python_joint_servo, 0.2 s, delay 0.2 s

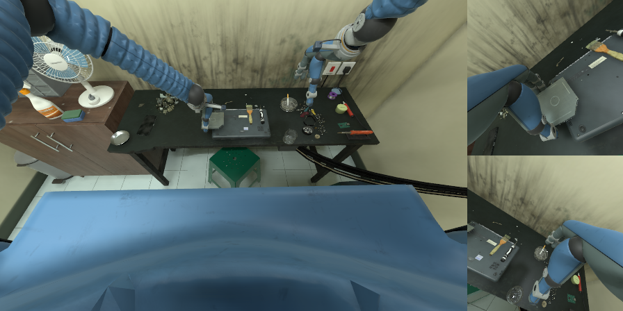R joints 144 7 -3 113 -10 7 2, 701 -330 1050, 0 0 -100, 100 0 0, 154, tips 26 -17 196, 37 167 199, 7 168 200, -22 168 194. L joints 103 14 36 93 48 44 -72, 750 144 808, 0 10 -99, -100 0 0, 122, tips 26 -1 199, 42 -149 200, 11 -149 200, -18 -69 90. Torso joints 338. Camera 91 -3 1486, 51 -1 -86, -2 -100 0
right.servo_j([2.516, 0.129, -0.060, 1.977, -0.178, 0.117, 0.037])
right.gripper.move(0.154)
right.move_thumb(0.026, -0.017, 0.196)
right.move_index(0.037, 0.167, 0.199)
right.move_middle(0.007, 0.168, 0.200)
right.move_ring(-0.022, 0.168, 0.194)
left.servo_j([1.797, 0.240, 0.629, 1.625, 0.839, 0.770, -1.250])
left.gripper.move(0.122)
left.move_thumb(0.026, -0.001, 0.199)
left.move_index(0.042, -0.149, 0.200)
left.move_middle(0.011, -0.149, 0.200)
left.move_ring(-0.018, -0.069, 0.090)
torso.move(0.338)

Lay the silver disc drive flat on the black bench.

left.servo_j([1.813, 0.320, 0.608, 1.684, 0.773, 0.760, -1.236])
left.gripper.move(0.107)
left.move_thumb(0.028, -0.022, 0.200)
left.move_index(0.041, -0.138, 0.201)
left.move_middle(0.011, -0.139, 0.200)
